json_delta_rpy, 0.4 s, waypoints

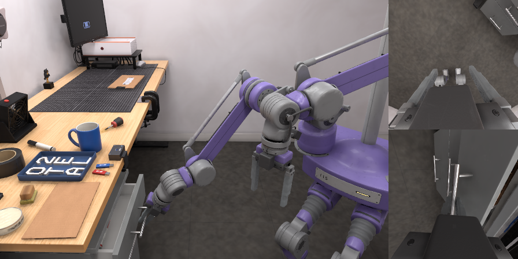R 582 -469 22, 24 -48 -85, 61 -61 51, 12. L 439 -58 304, 0 0 -100, 0 -100 0, 80. Camera 1007 260 801, -61 -65 -44, -73 69 -1

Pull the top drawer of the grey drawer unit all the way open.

{"right": {"position": {"x": -114.2, "y": 114.9, "z": -5.5}, "rotation": {"roll": 9.7, "pitch": 9.7, "yaw": 0.7}, "grip": 0.07}, "left": {"position": {"x": 0.4, "y": -0.3, "z": -0.1}}}
